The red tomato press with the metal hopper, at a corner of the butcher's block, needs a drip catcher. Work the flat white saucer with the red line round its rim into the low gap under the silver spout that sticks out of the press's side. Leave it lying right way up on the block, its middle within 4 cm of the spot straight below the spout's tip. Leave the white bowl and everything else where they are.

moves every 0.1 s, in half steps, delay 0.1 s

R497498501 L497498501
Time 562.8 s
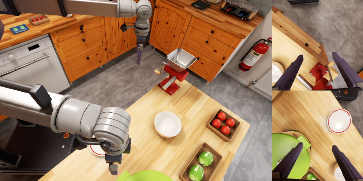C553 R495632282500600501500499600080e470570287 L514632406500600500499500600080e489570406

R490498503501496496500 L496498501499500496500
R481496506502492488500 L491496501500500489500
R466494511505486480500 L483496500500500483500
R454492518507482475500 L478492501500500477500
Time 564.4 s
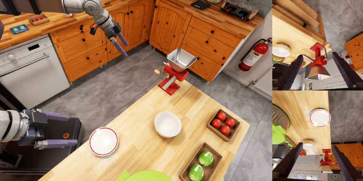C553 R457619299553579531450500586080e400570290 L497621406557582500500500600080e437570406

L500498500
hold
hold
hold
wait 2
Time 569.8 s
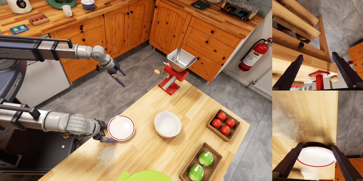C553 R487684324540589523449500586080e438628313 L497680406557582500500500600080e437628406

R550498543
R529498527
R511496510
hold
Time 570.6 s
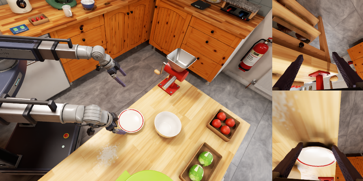C553 R498684334540589524449500586080e449628321 L497680406557582500500500600080e437628406

R560498553
R562498554
R562498554
R560496551
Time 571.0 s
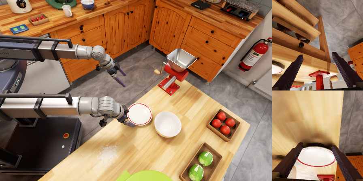C553 R510684345540589523449500586080e462628330 L497680406557582500500500600080e437628406

R562496554
R562496554
R562498554
R557498550
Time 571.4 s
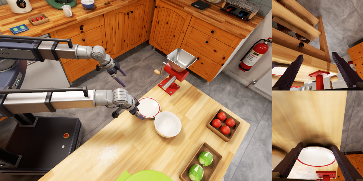C553 R523684356540589524449500586080e475628340 L497680406557582500500500600080e437628406

R550496545
R544496539
R537496534
R529496525
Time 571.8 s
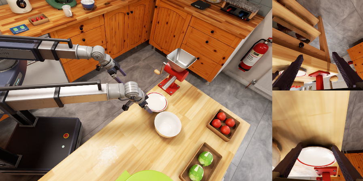C553 R533684365540589523449500586080e484628347 L498680406557582500500500600080e437628406

R521496518
R511496510
hold
hold
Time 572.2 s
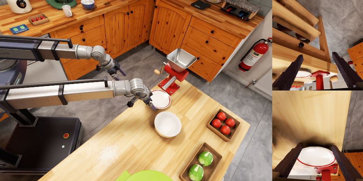C553 R537684369540589524449500586080e487628350 L498680406557582500500500600080e437628406

hold
R482494491501500496500
R462490482503502492500
R437484474506504489500
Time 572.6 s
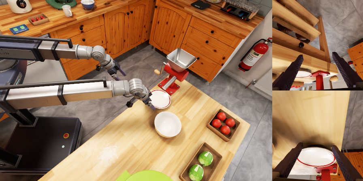C553 R533683367542587524450500586080e482628348 L498680406557582500500500600080e437628406

R424480469507506486500
R417478464507506486500
R417478464507506486500
R432480470507506487500
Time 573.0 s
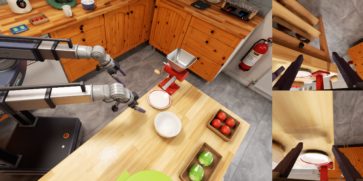C553 R517680360551582527454500589080e460628340 L497680406557582500500500600080e437628406

R449484478505504491500
R470492487
R491496497501500498500
R500498500
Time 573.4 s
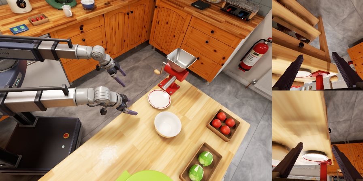C553 R510678357555579528455500589080e451628337 L497680406557582500500500600080e437628406

hold
hold
hold
hold
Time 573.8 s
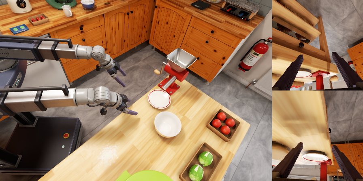C553 R510678357555579528455500589080e451628337 L497680406557582500500500600080e437628406

hold
hold
hold
hold
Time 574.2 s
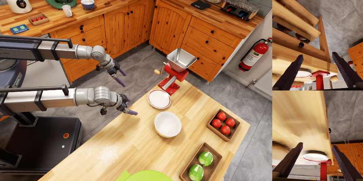C553 R510678357555579528455500589080e451628337 L497680406557582500500500600080e437628406

done
